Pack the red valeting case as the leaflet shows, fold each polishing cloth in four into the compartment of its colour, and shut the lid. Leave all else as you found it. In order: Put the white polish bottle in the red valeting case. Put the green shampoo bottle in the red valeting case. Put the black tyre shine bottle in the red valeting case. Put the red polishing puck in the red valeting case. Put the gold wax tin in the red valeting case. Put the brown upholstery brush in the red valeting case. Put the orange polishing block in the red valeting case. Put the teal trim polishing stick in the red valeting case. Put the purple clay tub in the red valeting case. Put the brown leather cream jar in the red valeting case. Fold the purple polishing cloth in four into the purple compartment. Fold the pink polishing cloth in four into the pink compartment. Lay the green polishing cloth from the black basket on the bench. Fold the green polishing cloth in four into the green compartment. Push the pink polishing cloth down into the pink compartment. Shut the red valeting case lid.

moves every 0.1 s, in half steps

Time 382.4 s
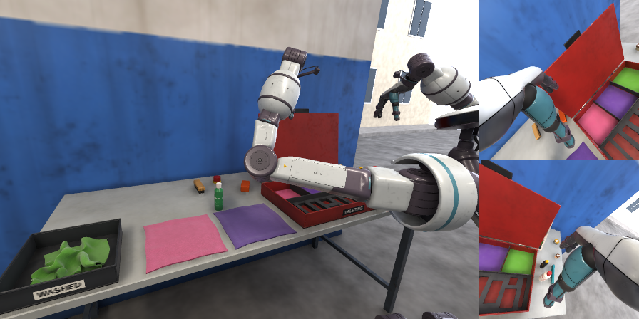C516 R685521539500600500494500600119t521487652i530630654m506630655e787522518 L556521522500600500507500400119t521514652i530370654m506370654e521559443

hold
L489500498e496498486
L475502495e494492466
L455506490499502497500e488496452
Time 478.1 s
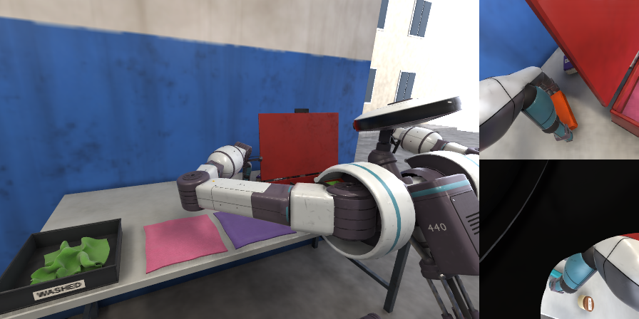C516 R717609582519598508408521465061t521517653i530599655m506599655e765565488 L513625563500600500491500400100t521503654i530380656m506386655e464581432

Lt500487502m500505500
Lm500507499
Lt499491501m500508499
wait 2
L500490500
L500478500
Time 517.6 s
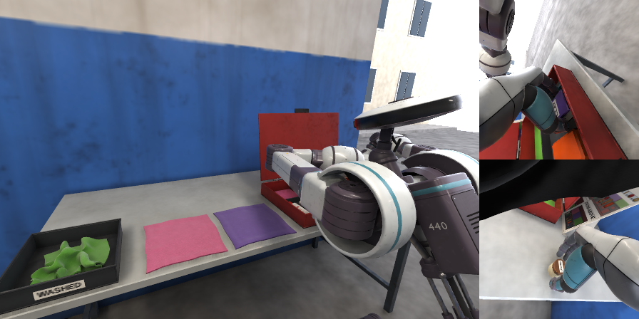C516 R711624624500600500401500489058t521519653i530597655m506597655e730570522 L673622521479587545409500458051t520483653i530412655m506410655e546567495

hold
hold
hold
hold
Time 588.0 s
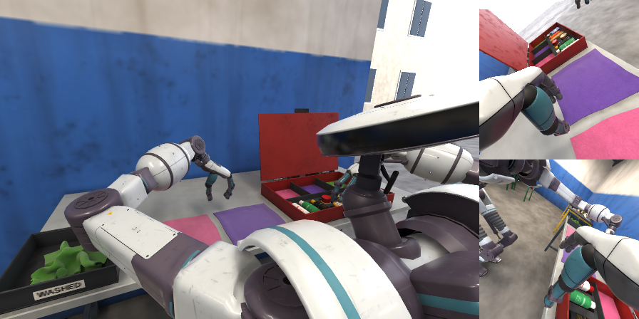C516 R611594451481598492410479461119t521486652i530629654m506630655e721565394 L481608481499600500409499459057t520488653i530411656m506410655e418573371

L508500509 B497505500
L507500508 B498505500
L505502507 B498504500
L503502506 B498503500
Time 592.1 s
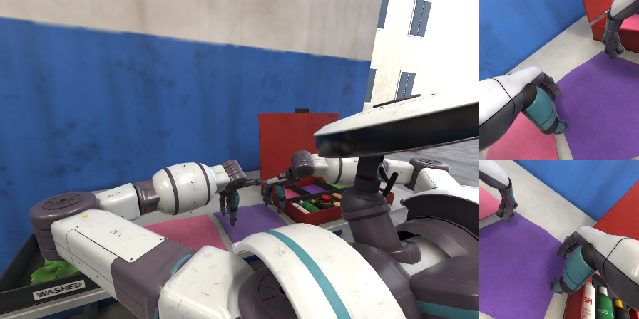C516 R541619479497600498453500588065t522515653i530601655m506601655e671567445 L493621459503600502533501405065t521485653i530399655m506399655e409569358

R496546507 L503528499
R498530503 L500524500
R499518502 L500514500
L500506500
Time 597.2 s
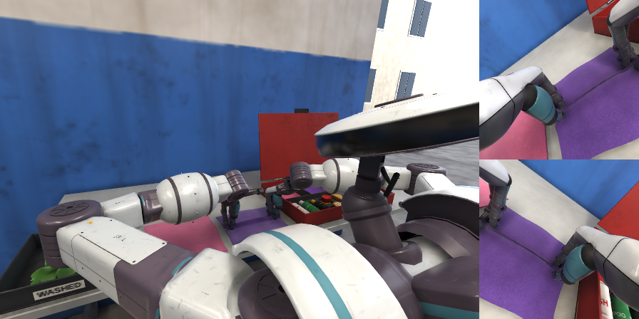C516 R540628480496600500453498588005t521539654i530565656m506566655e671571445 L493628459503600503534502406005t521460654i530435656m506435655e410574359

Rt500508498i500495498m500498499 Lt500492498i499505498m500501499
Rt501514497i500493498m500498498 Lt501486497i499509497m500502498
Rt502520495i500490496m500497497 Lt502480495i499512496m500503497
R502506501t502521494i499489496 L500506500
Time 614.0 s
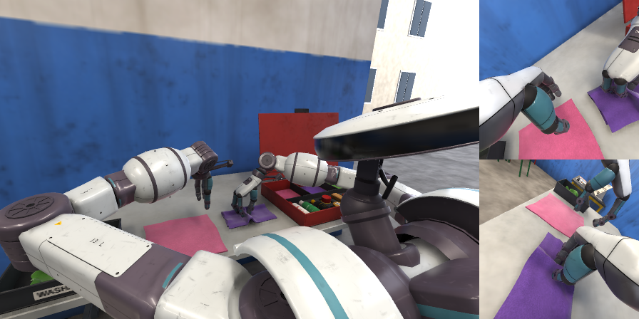C516 R509628481499600499409498459012t521538655i530570656m506570655e636583458 L466606465503600501535500406065t521485654i530399655m506400655e404565348

Ri500498499m500494499
Rm500493499
Ri500500499
Rt501506499i500497499m500499499
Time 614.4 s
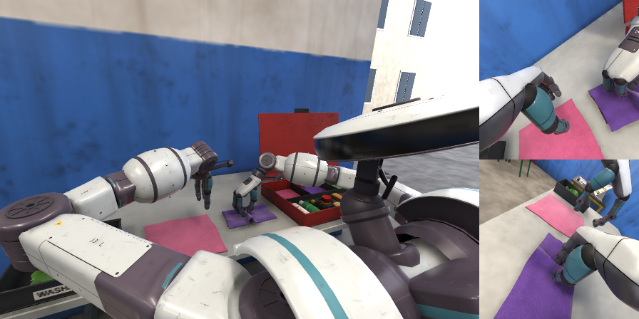C516 R509628481498600499409498459010t521537654i530569655m506565656e636583458 L466606465503600501535500406065t521485654i530399655m506400655e404565348

Rt501512497i500493498m500498498
R499502502t501517496i500490497m500496497
R500504500t502519495i500489496
R502506501
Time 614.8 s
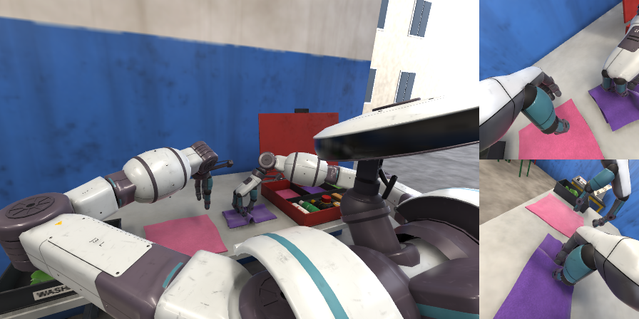C516 R509628481499600499409499459005t522540654i530566655m505565655e636583458 L466606466503600501535500406065t521485654i530399655m506400655e404565348

R502504501t501517495i499490497m501495498
R502498501
R502490501
R503484502t501517495i500490496m501494497
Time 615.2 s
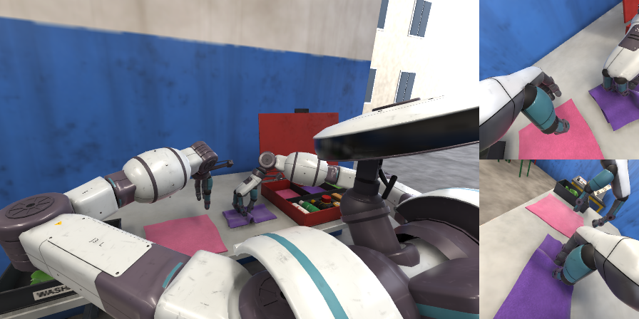C516 R509627481499600499409499459004t522540654i529565655m506565655e636582458 L466606466503600501535500406065t521485654i530399655m506400655e404565348

R502476501i500490496
R502470501
R500466500
R502468501
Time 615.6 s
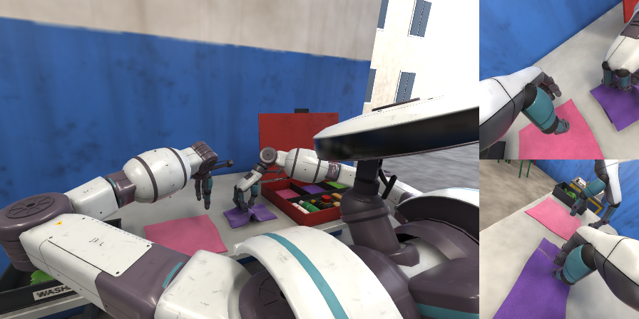C516 R509621481499600499409498459004t522540654i530565655m506565655e637580458 L466606466503600501535500406065t521485654i530399655m506400655e404565348

R502470501e501480503
R502474501
R502478501
R502484501
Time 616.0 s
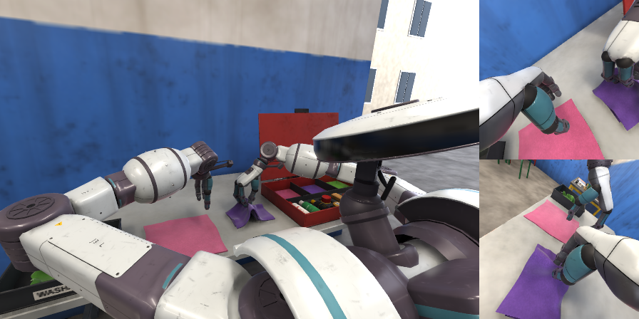C516 R510615482499600499409499459004t522540654i530565655m506565655e637577459 L466606466503600501535500406065t521485654i530399655m506400655e404566348

R502492501
hold
hold
R500490500
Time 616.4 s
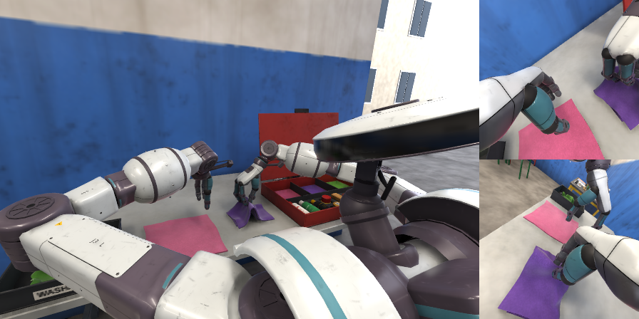C516 R510614482499600499409498459004t522540654i530565655m506565655e637577459 L466606466503600501535500406065t521485654i530399655m506400655e404566348

R500478500
R500464500
R501454498
R500444500e496470502
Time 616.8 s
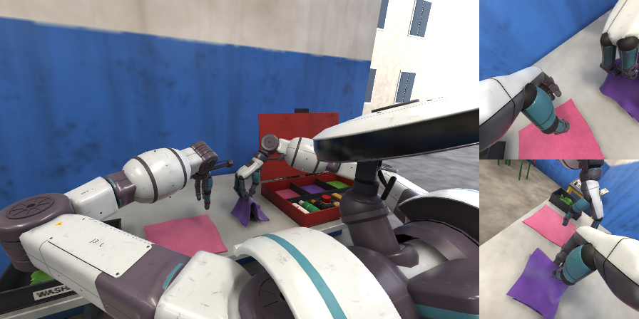C516 R510606482499600499409498459004t522540654i530565655m506565655e636574459 L466606466503600501535500406065t521485654i530399655m506400655e404566348

R500442500500502500500e495468501
R500442500500506500500e500470500
R502448501500512500500e505472499
R505456503501520498500
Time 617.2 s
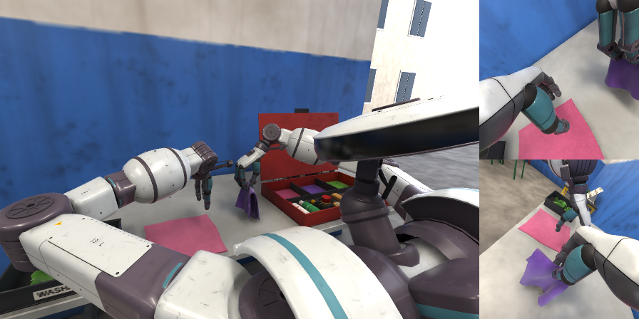C516 R510594482499600499406499465004t522540654i530565655m506565655e636568459 L466606466503600501535500406065t521485654i530399655m506400655e404566348

R506458506501524498500
R506462506500526500500
R507464508500526500500
R508470509500526500500
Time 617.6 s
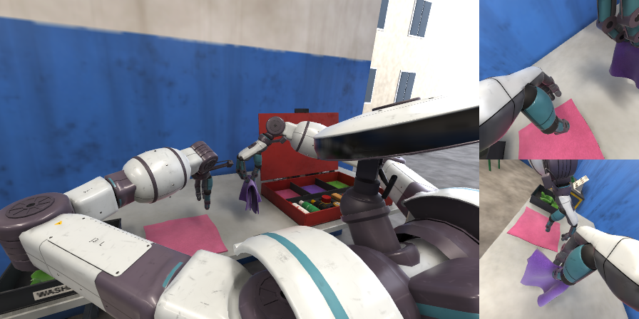C516 R512586483500600500401500483004t522540654i530565655m506565655e639563458 L466606466503600501535500406065t521485654i530399655m506400655e404565348

R507474511500528500500
R509478512500528500500e520474493
R510480510500526500500
R512482511500524500500
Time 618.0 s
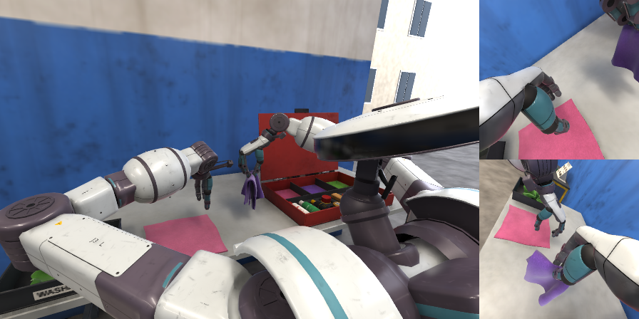C516 R514582486500600499400500503004t521540654i530565655m506565655e643558457 L466606466503600501535500406065t521485654i530399655m506400655e404566348

R512486511500522500500
R512490511502520501500
R508492509502516501500
R507494508500512500500
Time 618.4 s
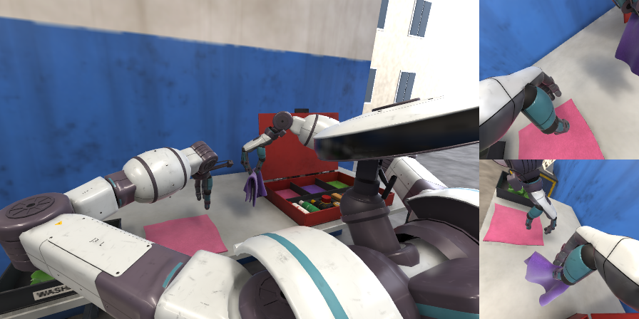C516 R516580488499600500401499516004t521540654i530565655m506565655e646556456 L466606466503600501535500406065t521485654i530399655m506400655e404566348

R505496507501508498500
hold
R500500500500502500500
R500500500
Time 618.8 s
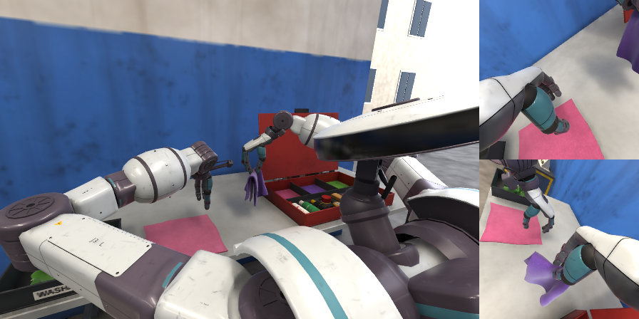C516 R516580489500600500402500519004t521540654i530565655m506565655e647555455 L466606466503600501535500406065t521485654i530399655m506400655e404566348

hold
hold
hold
hold
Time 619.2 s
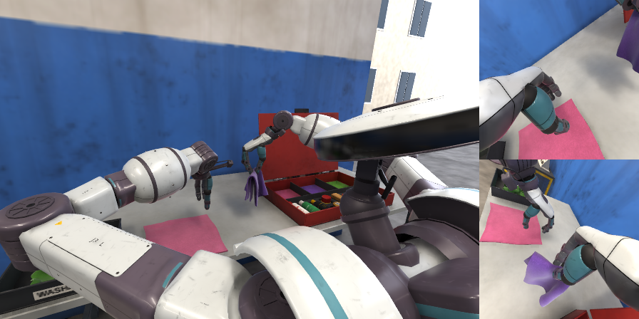C516 R516579489500600500402500519004t521540654i530565655m506565655e647555455 L466606466503600501535500406065t521485654i530399655m506400655e404566348

hold
hold
hold
hold
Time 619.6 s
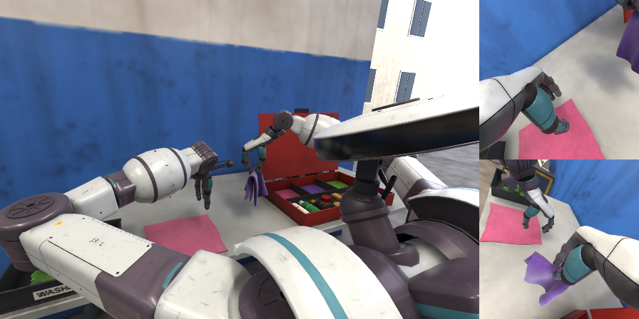C516 R516579489500600500402500519004t521540654i530565655m506565655e647555455 L466606466503600501535500406065t521485654i530399655m506400655e404566348

hold
hold
hold
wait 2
R509496505502504501500
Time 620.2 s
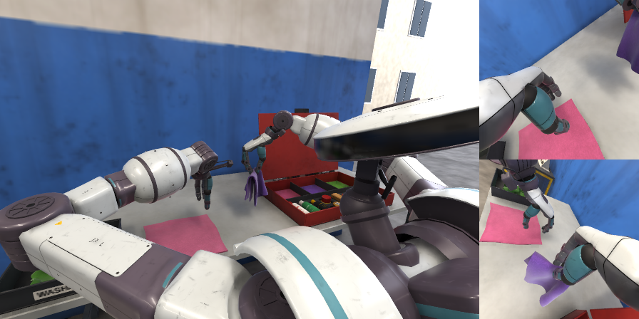C516 R516579489500600500402500519004t521540654i530565655m506565655e647555455 L466606466503600501535500406065t521485654i530399655m506400655e404566348

R520492514503510502500
R533486523504516505500
R541482528503518506500e541494484
R549480535505522507500e549490479
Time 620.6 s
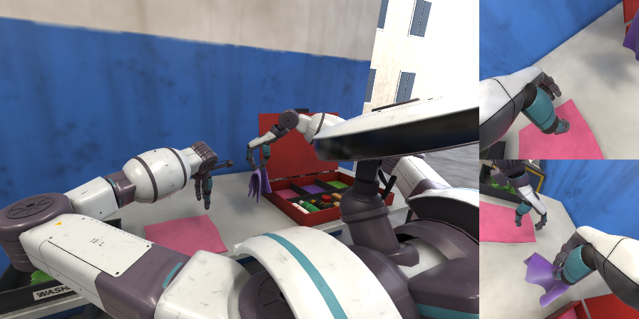C516 R521577492498600502404497527004t521540654i530565654m506565655e653555453 L466606466503600501535500406065t521485654i530399655m506400655e404566348

R554482538505526507500
R555482541507526508500
R558488543508526507500
R561494546508524507500
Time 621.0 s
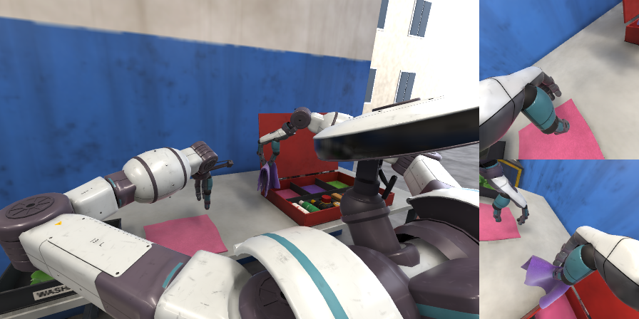C516 R534573502492599508412490546004t520541654i530564654m506565655e663555448 L466606466503600501535500406065t521485654i530399655m506400655e404566348

R563498547506522506500e546504476
R563502550504520505500e543504477
R564500553506520506500e542504476
R562502552506520506500
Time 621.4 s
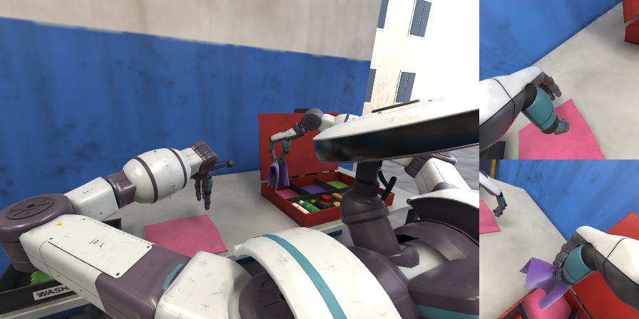C516 R547574513490599513420484558004t520541653i530564654m506565655e673556444 L466607466503600501535500406065t521485654i530399655m506400655e404566348

R565498551506520506500
R566502549504520505500
R563500550504518505500
R562500552506518506500e527504481
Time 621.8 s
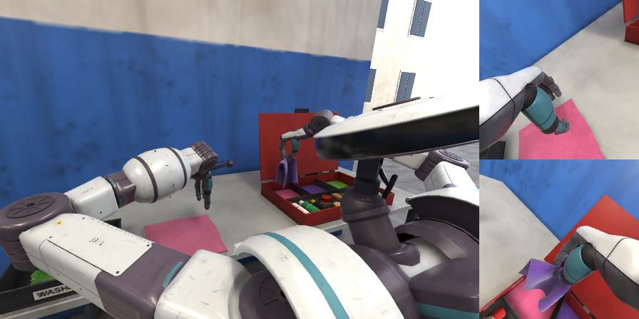C516 R561573524488598517430479568004t520541653i530564654m506565655e679558439 L466606466503600501535500406065t521485654i530399655m506400655e404565348

R562500552506520506500e527502481
R566500554506520506500e524504482
R564502553504518505500e520508486
R564498553506518506500e517504487
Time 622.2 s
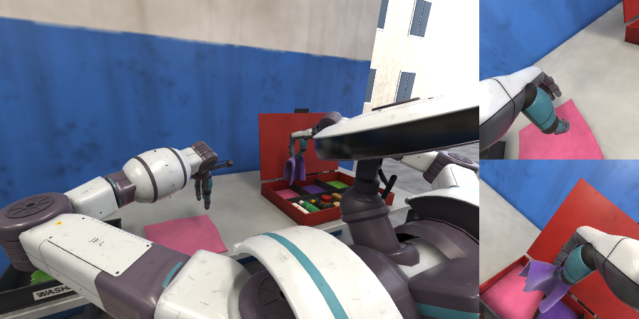C516 R574573536486596523441474576004t519541653i530564654m506565655e684559436 L466606466503600502535500406065t521485654i530399655m506400655e404565348

R563502550504520505500e517506487
R562498552504516505500e513502489
R562504552505512503500e512506491
R564508553505512503500e508506493
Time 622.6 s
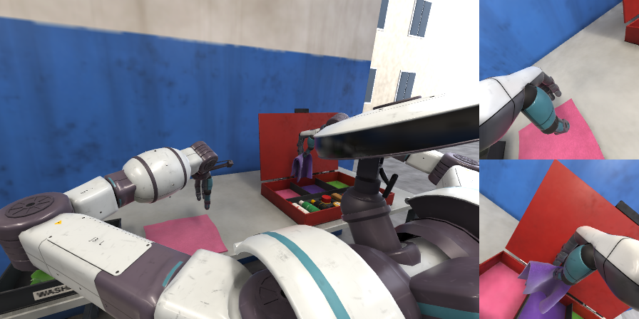C516 R588573547486595527451470582004t519541653i530564654m506565655e687560433 L466606466503600501535500406065t521485654i530399655m506400655e404565348

R562512552503512502500e508508493
R562516552502512504500e504506498
R558526552502510504500e504512498
R544530553505510503500e500510500
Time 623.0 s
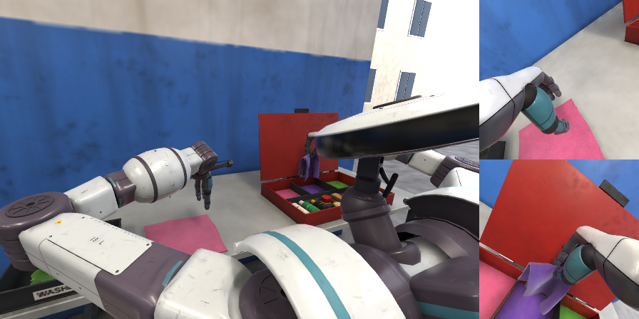C516 R601577558485595529458467585004t519541653i530564654m506565655e688562433 L466606466503600502535500406065t521485654i530399655m506400655e404565348

R530546545506508501500e498514503
R513548533506506501500
R504550521505502503500
R500542512
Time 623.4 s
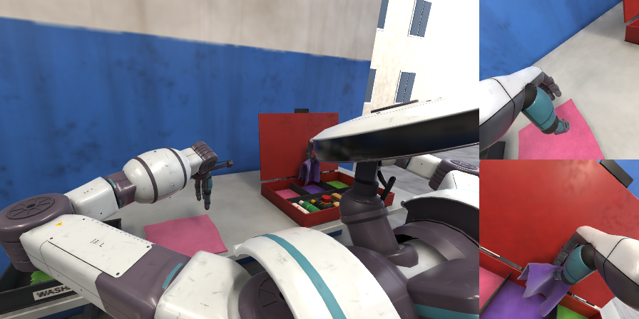C516 R605586566485593533462464585003t519541653i530564654m506565655e688565433 L466606466503600501535500406065t521485654i530399655m506400655e404566348

R500540504
R499528502503500499500
R500522500
R500512500
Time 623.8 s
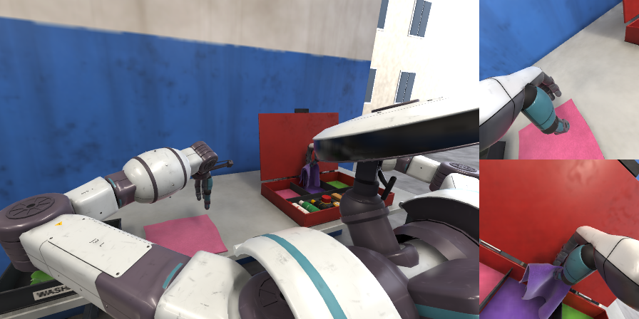C516 R605593566485593534462463585003t519541653i530564654m506565655e688567433 L466606466503600501535500406065t521485654i530399655m506400655e404566348

hold
hold
hold
hold
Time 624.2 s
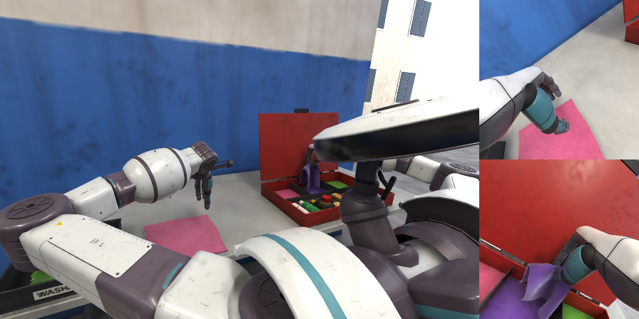C516 R605594566485593534462463585003t519541653i530564654m506565655e688568433 L466606466503600501535500406065t521485654i530399655m506400655e404566348

hold
hold
hold
hold
hold
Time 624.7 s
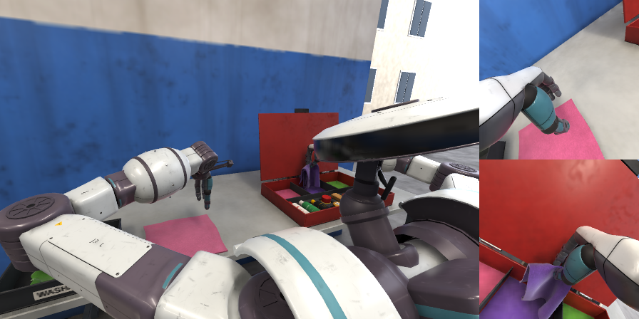C516 R605594566485593534462463585003t519541653i530564654m506565655e688568433 L466606466503600501535500406065t521485654i530399655m506400655e404566348

R500504500
R499510497
R501518494
R502522489
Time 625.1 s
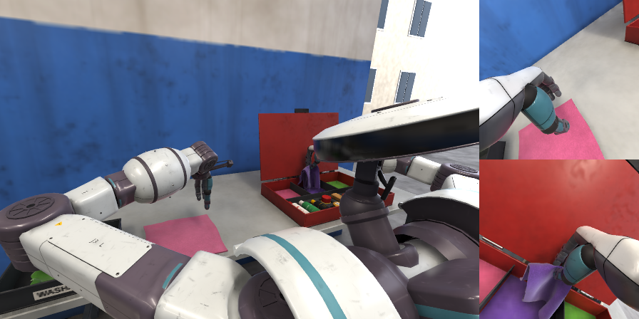C516 R605596566485593534462463585003t519541653i530564654m506565655e689568432 L466606466503600501535500406065t521485654i530399655m506400655e404566348

R501526487
R500524484
R502524480
R502522476499500502500
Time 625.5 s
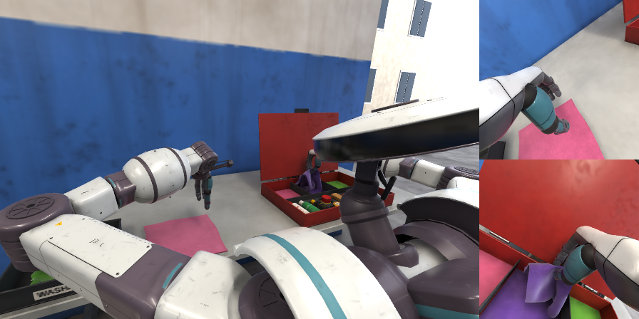C516 R605601562485593534462463585003t519541653i530564654m506565655e691570430 L466606466503600501535500406065t521485654i530399655m506400655e404566348

R507522476e516498484
R507520476
R505520475
R505524475498500499500
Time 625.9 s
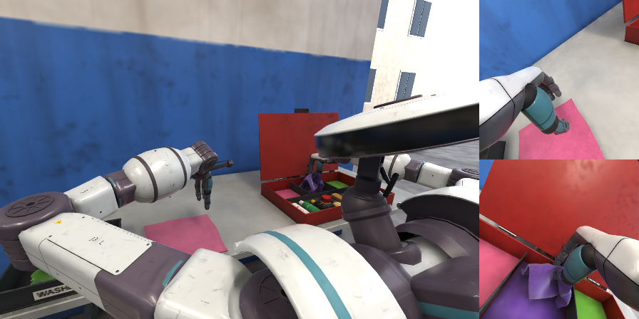C516 R606606557485593534462463585003t519541653i530564654m506565655e695570426 L466606466503600501535500406065t521485654i530399655m506400655e404565348

R507518479
R506516478498500499500
R506514481
R504510484497500501500
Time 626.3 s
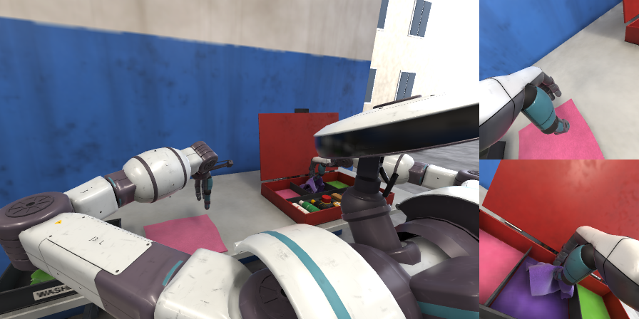C516 R608609552485593533462464585003t519541653i530564654m506565655e698571423 L466606466503600501535500406065t521485654i530399655m506400655e404565348

R504508489
R502506492
hold
hold
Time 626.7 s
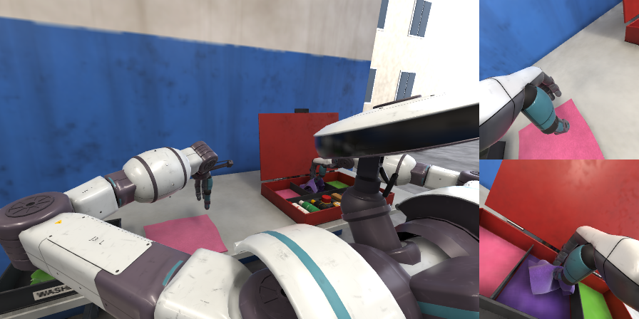C516 R608610551485593533462464585003t519541653i530564654m506565655e699571422 L466606466503600501535500406065t521485654i530399655m506400655e404565348

hold
R498488503498500499500
R499474506497500498500
R498456511495500497500
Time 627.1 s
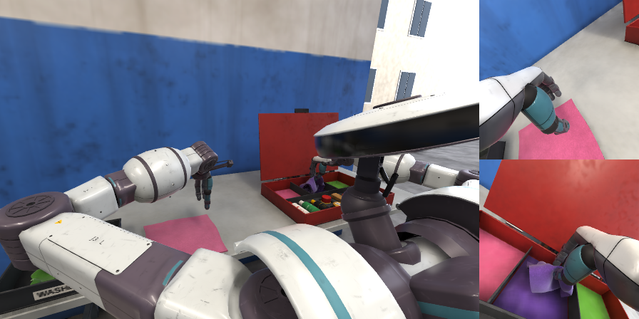C516 R608607552486594531462466586004t519541653i530564654m506565655e698570423 L466606466503600501535500406065t521485654i530399655m506400655e404565348

R501444514493502496500
R505438515489504496500
R511436513489510496500e482474520
R513440510490520497500
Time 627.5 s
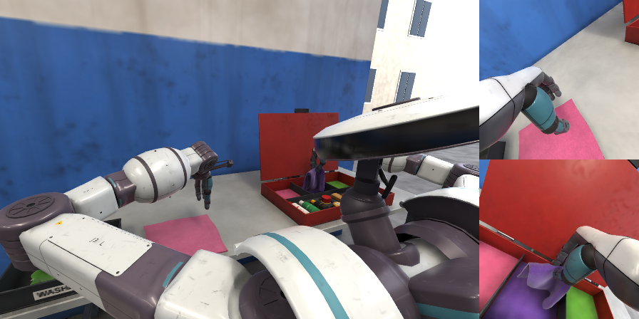C516 R610595554490596525465473590003t519541653i530564654m506565655e694567427 L466606466503600501535500406065t521485654i530399655m506400655e404565348

R515444506492528498500
R514448503491532499500
R515456502492532498500
R516466504492532498500
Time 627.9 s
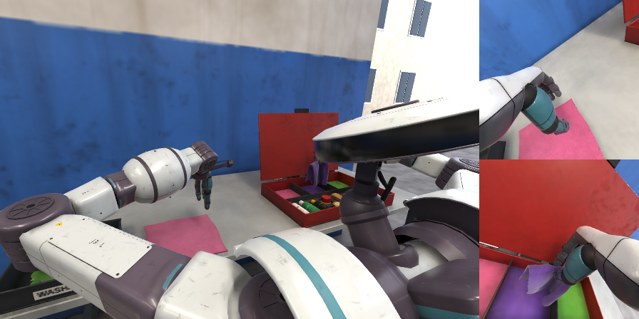C516 R613584555495598520486479597003t519541653i530563654m506565655e691563430 L466606466503600501535500406065t521485654i530399655m506400655e404566348

R517476507494532499500
R519486506494534499500
R522492506496534500500
R522494506498534499500
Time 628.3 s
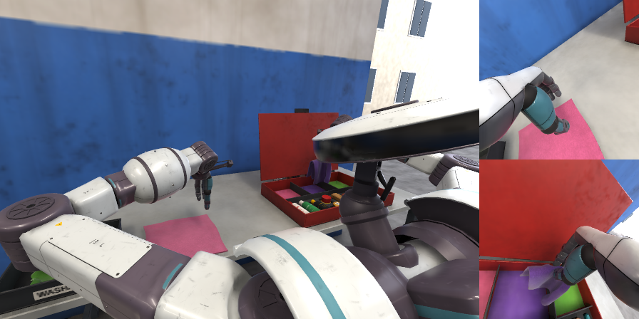C516 R618581556499599517510483598003t518541653i530563654m506565655e687561433 L466606466503600501535500406065t521485654i530399655m506400655e404566348

R524496507498534499500
R526496508498532499500e483486513
R527496509497532501500
R527496509497534501500
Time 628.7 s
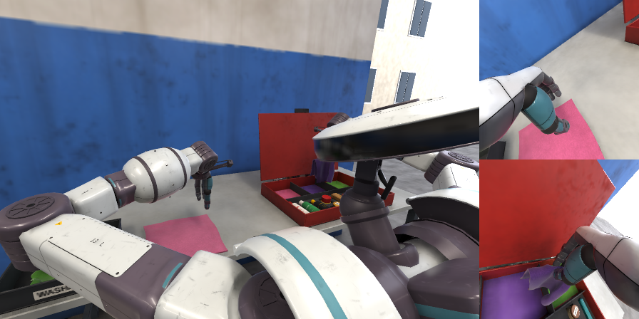C516 R623580557502599515533485593003t518541653i530563654m506565655e684559436 L466606466503600501535500406065t521485654i530399655m506400655e404566348

R527498509496534500500
R531498511497532498500
R531498511498532499500
R531498511498534499500
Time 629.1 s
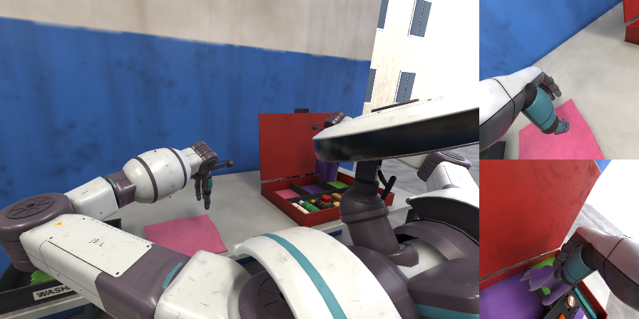C516 R630580559504599512554487583003t518541653i530563654m506565655e680558439 L466606466503600501535500406065t521485654i530399655m506400655e404566348

R531498511498534499500
R530498512496532500500
R531498513496532500500e468486519
R533500514498534499500e469486517
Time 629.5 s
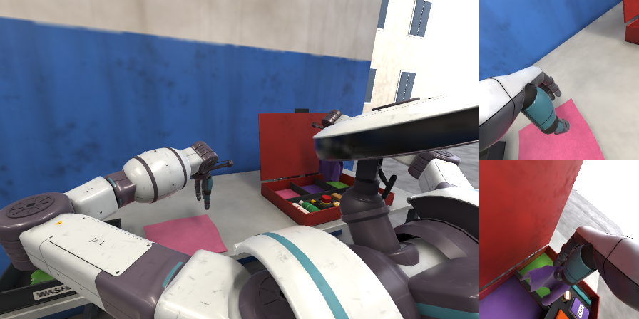C516 R637579562506599508573490568003t517541653i530563654m506565655e674556443 L466606466503600501535500406065t521485654i530399655m506400655e404565348

R538504515498534499500
R543514518497532498500
R542518519498532499500
R532524516498530499500
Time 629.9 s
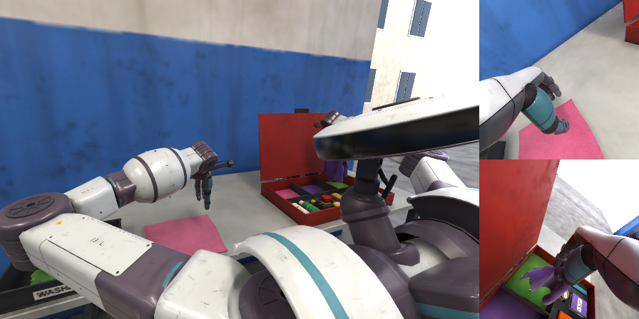C516 R646582565507600505587491549003t517541653i530562654m506565655e667555447 L466606466503600501535500406065t521485654i530399655m506400655e404565348

R520526509498526499500
R507532504500516496500
R502538501502506492500
R500536500502500492500
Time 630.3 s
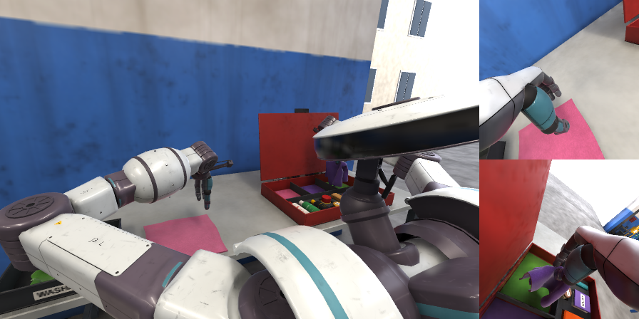C516 R647589566511599505591488540003t517541653i530562654m506566655e664558449 L466606466503600501535500406065t521485654i530399655m506400655e404565348

R500526500503500495500e506506497
hold
hold
hold
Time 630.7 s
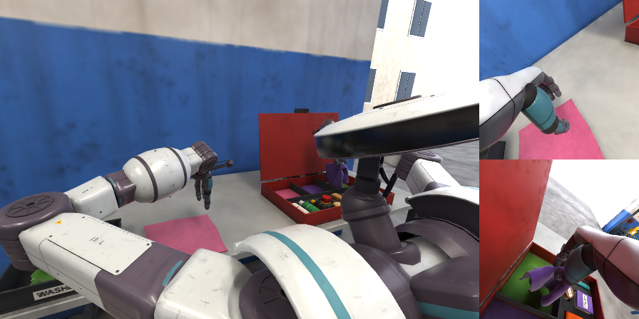C516 R647591566513599506590486540003t517541653i530562654m506566655e664559448 L466606466503600501535500406065t521485654i530399655m506400655e404565348

R500502500
hold
hold
hold
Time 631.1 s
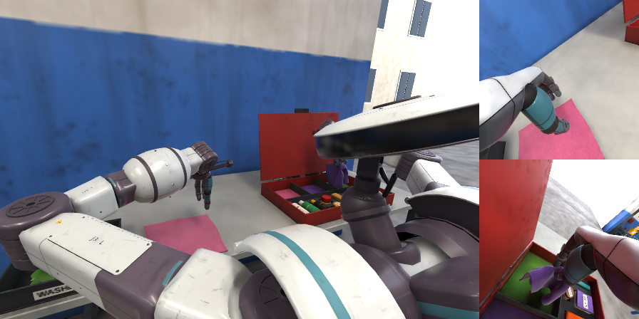C516 R647592566513599506590486540003t517541653i530562654m506566655e664559448 L466606466503600501535500406065t521485654i530399655m506400655e404565348

hold
hold
hold
hold
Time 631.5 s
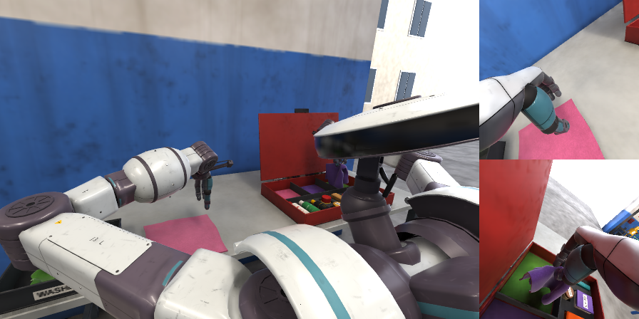C516 R647592566513599506590486540003t517541653i530562654m506566655e664559448 L466606466503600501535500406065t521485654i530399655m506400655e404565348

hold
hold
hold
R495502497
R487506495
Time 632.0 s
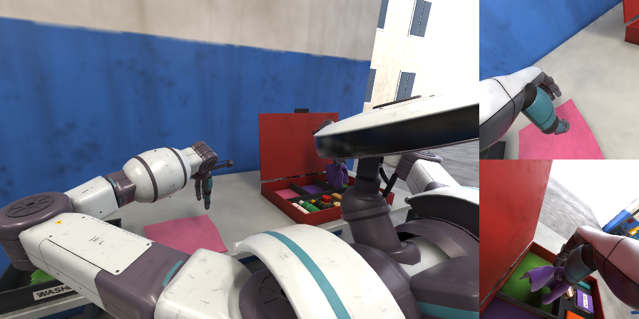C516 R647592566513599506590486540003t517541653i530562654m506566655e664559448 L466606466503600501535500406065t521485654i530399655m506400655e404565348

R482512492501500498500
R476516489
R472518489501500498500
R469518489
